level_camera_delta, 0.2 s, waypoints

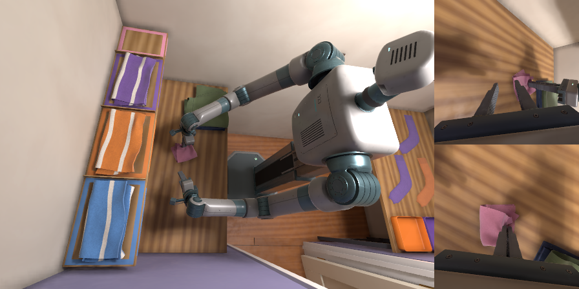R 7 1158 420, -8 99 -10, -29 7 96, 3. L 2 1109 214, -26 74 62, -16 -67 73, 46. Base. Camera 1202, 16 92 35, 98 -17 0

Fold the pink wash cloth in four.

R500494499500500500497 L500500500 B500500500
